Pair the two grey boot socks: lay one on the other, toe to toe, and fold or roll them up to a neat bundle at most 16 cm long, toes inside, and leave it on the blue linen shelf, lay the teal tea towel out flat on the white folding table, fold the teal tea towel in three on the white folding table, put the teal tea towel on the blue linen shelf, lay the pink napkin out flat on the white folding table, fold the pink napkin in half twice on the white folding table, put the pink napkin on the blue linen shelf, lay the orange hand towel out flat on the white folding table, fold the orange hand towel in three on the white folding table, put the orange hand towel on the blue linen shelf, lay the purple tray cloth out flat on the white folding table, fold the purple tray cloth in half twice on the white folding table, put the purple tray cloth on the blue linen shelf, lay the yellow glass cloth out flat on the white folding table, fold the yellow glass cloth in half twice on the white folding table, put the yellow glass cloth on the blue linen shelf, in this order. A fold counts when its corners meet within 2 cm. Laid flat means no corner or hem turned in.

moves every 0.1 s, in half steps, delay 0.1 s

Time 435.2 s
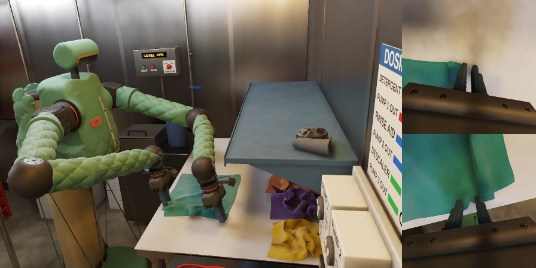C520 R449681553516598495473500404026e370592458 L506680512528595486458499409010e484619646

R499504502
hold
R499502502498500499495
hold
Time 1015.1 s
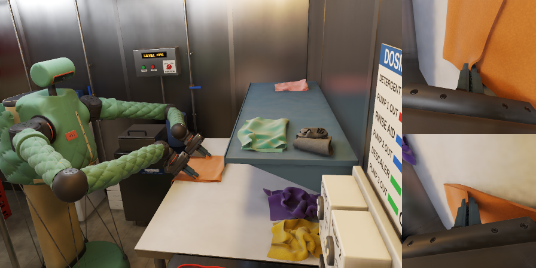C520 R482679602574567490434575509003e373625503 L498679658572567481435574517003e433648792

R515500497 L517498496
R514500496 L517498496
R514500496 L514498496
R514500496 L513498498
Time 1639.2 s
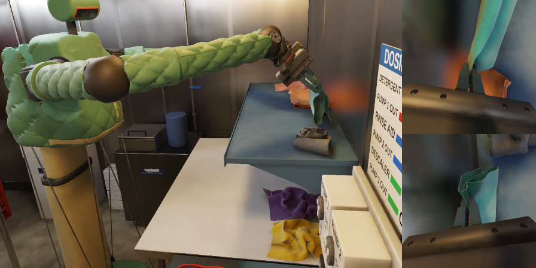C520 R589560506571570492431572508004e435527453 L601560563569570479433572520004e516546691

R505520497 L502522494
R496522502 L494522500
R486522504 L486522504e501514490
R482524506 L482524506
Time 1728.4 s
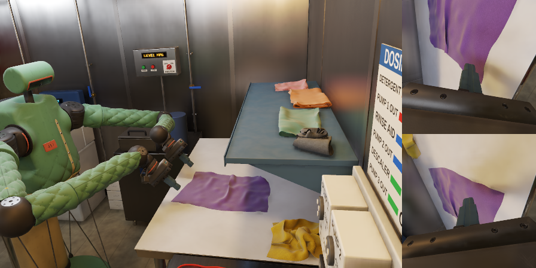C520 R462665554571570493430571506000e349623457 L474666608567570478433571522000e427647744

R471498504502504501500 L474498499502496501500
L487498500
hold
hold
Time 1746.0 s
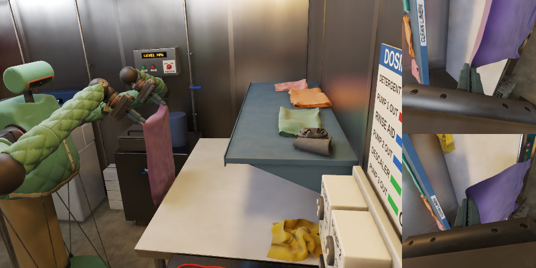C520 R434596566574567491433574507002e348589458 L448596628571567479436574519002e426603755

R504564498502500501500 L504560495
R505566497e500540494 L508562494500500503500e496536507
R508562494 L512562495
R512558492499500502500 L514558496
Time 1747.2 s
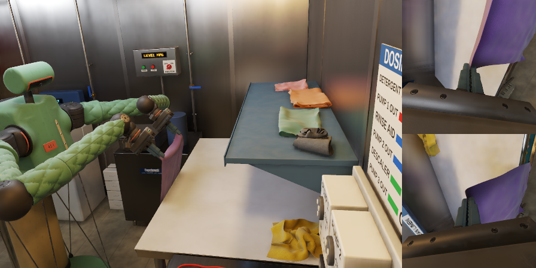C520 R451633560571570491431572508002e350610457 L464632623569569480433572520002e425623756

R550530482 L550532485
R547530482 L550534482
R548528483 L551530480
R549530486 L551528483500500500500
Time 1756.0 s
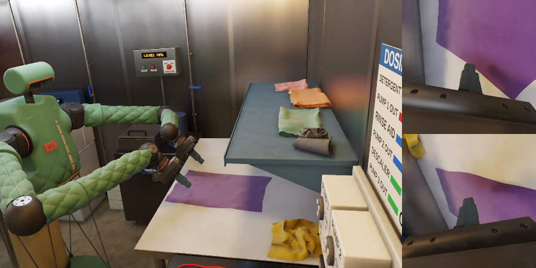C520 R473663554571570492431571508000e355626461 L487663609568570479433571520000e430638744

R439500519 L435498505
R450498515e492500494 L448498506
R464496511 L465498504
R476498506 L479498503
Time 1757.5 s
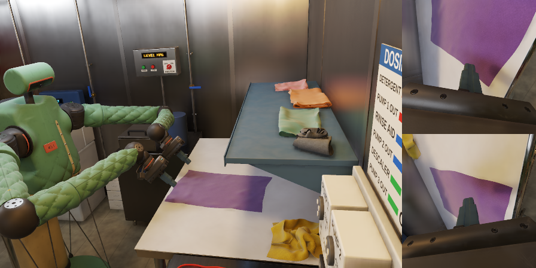C520 R460663558570570492430571508000e350625458 L473663611568571479432571520000e428639747

hold
R497504503 L505506507
R496512507 L512514513
R495526512 L520524520
R497534513 L523530522502500501500
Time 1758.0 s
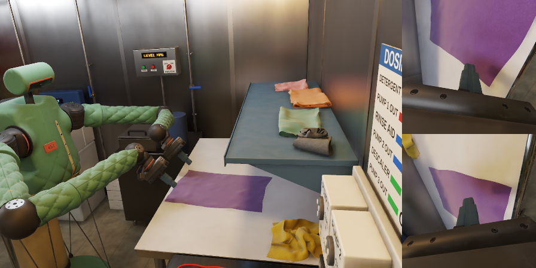C520 R459665558570570492430571508000e351626458 L474665612568571479432571520000e427639748

R497536510 L525534524e488508514
R496532507502500501500 L522534521
R496530505 L512530513
R496530502 L506530505
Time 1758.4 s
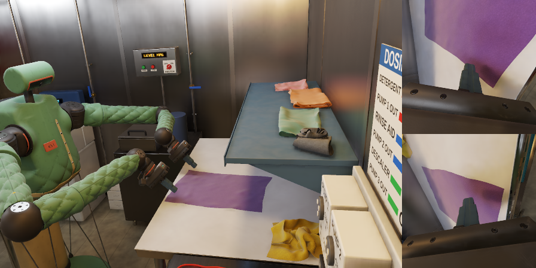C520 R459673561570571492430571508000e352630460 L480673617567571480432570520000e424641752

R497522500 L504520501
R496518499 L503516500
R496508499 L500506500
R497500500
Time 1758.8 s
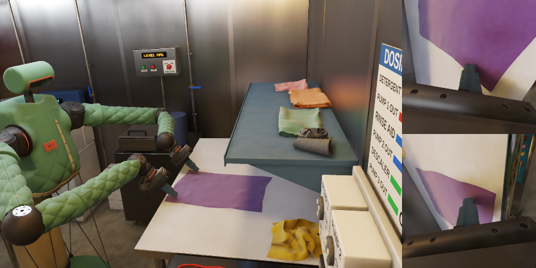C520 R459679561570571492429570508000e352634460 L482678618567571480432570520000e423643753

hold
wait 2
L498498499
R497500500 L498500499
L497500500
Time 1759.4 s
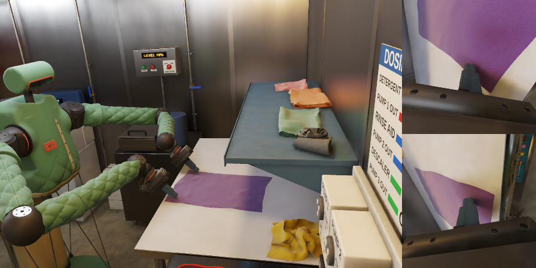C520 R459679561570571492429570508000e352634460 L482679618567571480432570520000e423643753

R498500499 L497500500
R498500499
L498500499
R497500500 L498500499
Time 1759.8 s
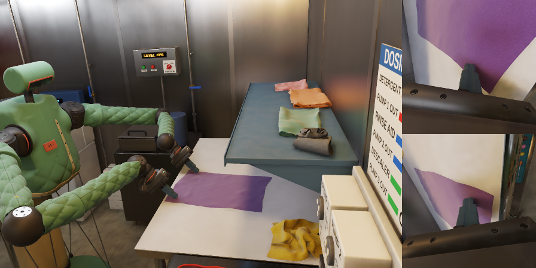C520 R459680561570571492429570508000e351634460 L482679618567571480432570520000e423644753

R497502500 L497500500
L494500500
R494502500 L490500502
R492502501 L486500504
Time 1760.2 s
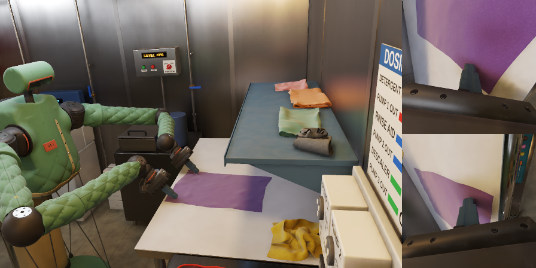C520 R459680561570571492430571508000e351635460 L481680618567571480432570520000e423644753

R490500502 L482502506
R487502502 L476502506
R486502504 L472500508
R486500504 L471500509
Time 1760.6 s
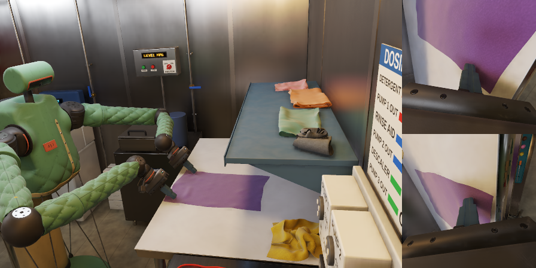C520 R457680561570571492430571508000e351635460 L478680619568571479432571520000e422644754

R485500503 L469500508
R483502504 L467502508
R483500504 L467500508
R483500504 L469500508
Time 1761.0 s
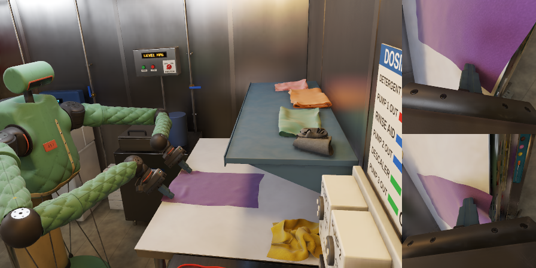C520 R455680562570571492430571508000e350635460 L472680621568571479432571520000e420645757

R486502504 L472500508
R487502502 L475500508
R489500501 L479500506
R492500501 L483500504
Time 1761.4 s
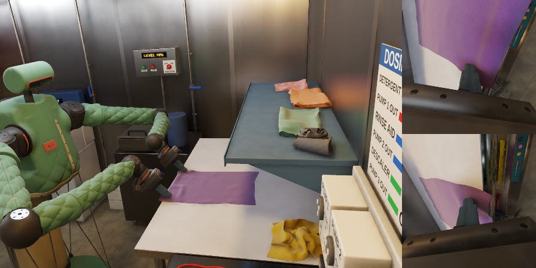C520 R452680563570571492430571508000e350636459 L466680622568571479432571520000e419645759

L487500502
R496500502
hold
hold
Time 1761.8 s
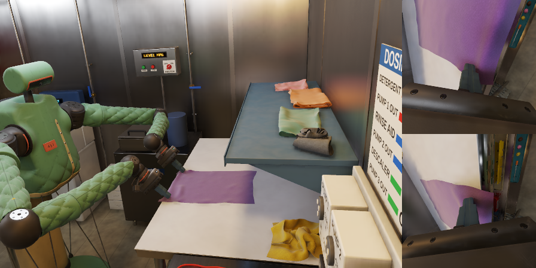C520 R451680563570571492430571508000e349636459 L464680623568571479432571520000e418646760

hold
R497492500 L497492500
R496482502 L496482499
R496474502 L494474500
R492470503500500500514 L493470502500502500514
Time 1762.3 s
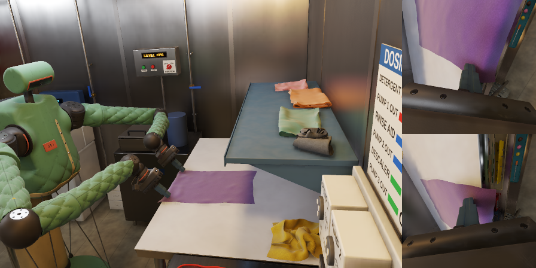C520 R451679564570571492430570508000e350635459 L464679623567571480432570520000e419645760

R486472504498500499509 L486472504500502500509
R481478507498500499524 L479478506500500497522
R471482509500500500500 L471482509
R464482511500500500524 L464484514500500497536
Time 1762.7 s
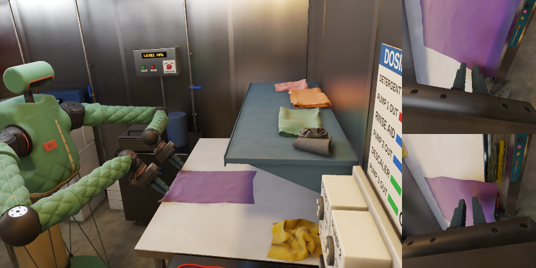C520 R448674565570571492430571508020e350633459 L461674624568571479433571521008e418643761

R461484512 L460486516498500496500
R464486511500500500516 L461488514498500496518
R472492508 L470490511
R480496504499500502513 L478494507501500498513
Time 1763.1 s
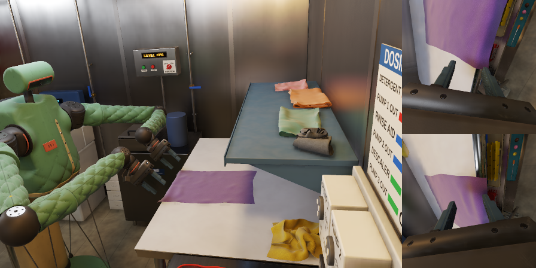C520 R441671567570571492430571508060e349632458 L454671627569569478434573520060e416643764

R489508501 L489506504
R497520500500500500512 L498520499500500500511
R501536498e500518503 L503532497
R504542498500500500505 L503538497500500500506e500516494
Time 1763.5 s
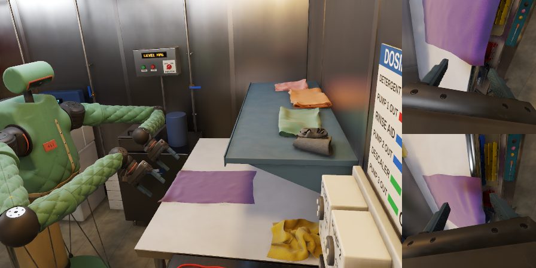C520 R439673568570571492429570507085e349634458 L451673628570568478435573520084e415644765

R504540498 L505536497
R507530498 L507528495
R512518495501500498500 L512518495
R519506493500500497500 L519508493500500497500
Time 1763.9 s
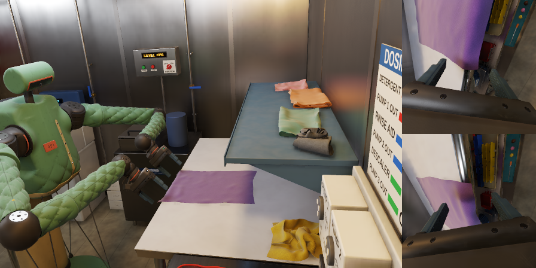C520 R440682567570571491429570507090e349637459 L453681628570568478435573520090e414647765

R525502490500500494500 L526504491498500496500
R529502488500500494500 L529500491497500495500
R526500488500500494500 L526498491498500493500
R518498491500500494494 L518496494500500494494
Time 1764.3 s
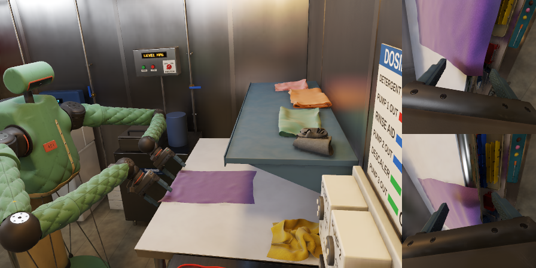C520 R446683565572569491431572507090e349639459 L459683626571566478437575519090e415648764

R507494495500500494500 L508492497498500496500
R497488497500500494482 L498484499498500496482
R492480501 L494478500498500496500
R490472499500500497487 L494472500500500494487
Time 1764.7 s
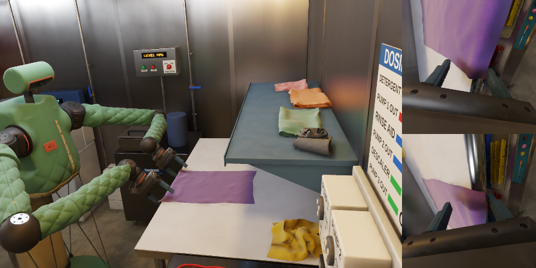C520 R449683564574566491434575507073e348639459 L461682625573564477439577519073e415648763

R490476499500500497500 L492474501
R493478499500500497490 L493478499500500497490
R493484499500500497500 L492486501
R492486501500500497490 L490488499500500500490
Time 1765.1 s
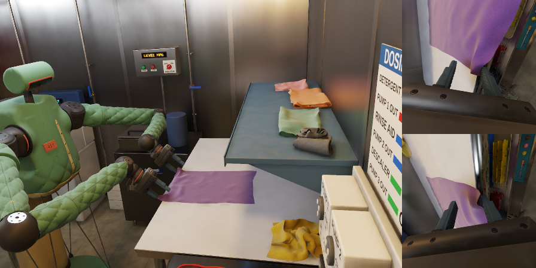C520 R447678564575565491435576507050e348638458 L460677626575562477441579518050e415647764

R489490501500500500500 L489490501e504494498
R490492499500500500493e503492500 L490492499500500500493
R493496499 L493496499
R496498502500500500494 L494500500500500500494
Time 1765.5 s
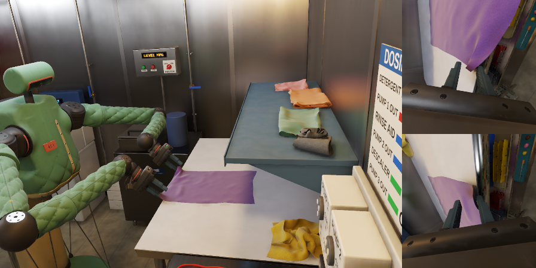C520 R445676565576565491436576507033e347636458 L459676626575562477441579518033e416646764

R496502502 L496502502
R494504500500500500493 L496506502500500500493
R496506499 L494508500
R496506499500500500489 L494508500500500500489
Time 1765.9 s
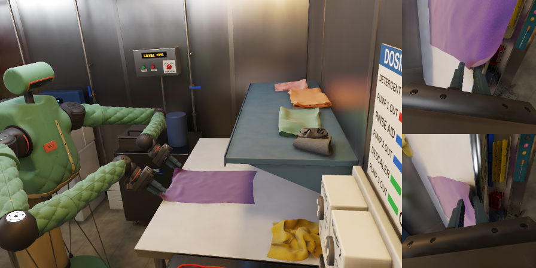C520 R445677565576565491436576507020e347636458 L458677626575562477441578518020e415647764

R493506499 L493508502
R490508499500500500495 L490508502501500498495
R490506499500500500493 L489506501
R492504501 L492504501
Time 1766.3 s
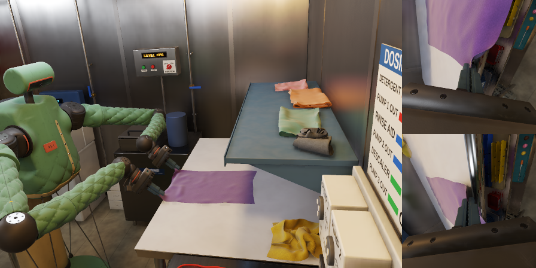C520 R444679565576565491436576507002e347638457 L457679626575562477441579518002e414648765

hold
hold
hold
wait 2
R496492499 L497490497499500502500
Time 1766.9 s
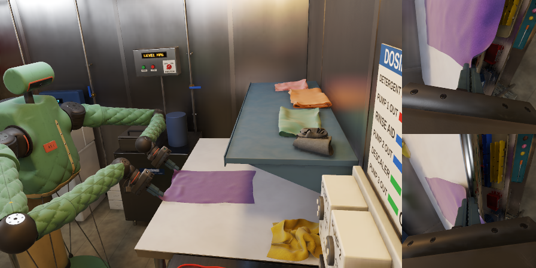C520 R443680565576565491436576507002e346638457 L456680627575562477441579518002e414648765

R496486499 L497484497
R494480500 L497478500500500503500
R494474500 L496474502502500504500
R494464500 L495464503502500507500
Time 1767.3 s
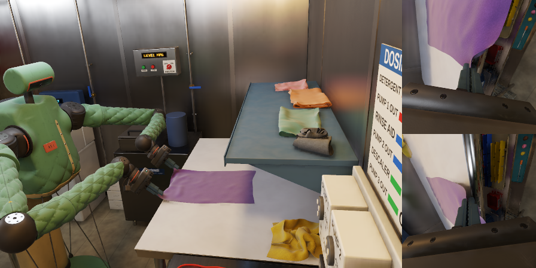C520 R443678565576565491436576507002e346637457 L456677626574563477440578518002e415647765

R494454500502500501500 L492454503e510474495
R494444500502500504500 L490444502502500504500
R494438500500500506500 L489438501502500507500
R494432500501500508500 L492432501502500507500
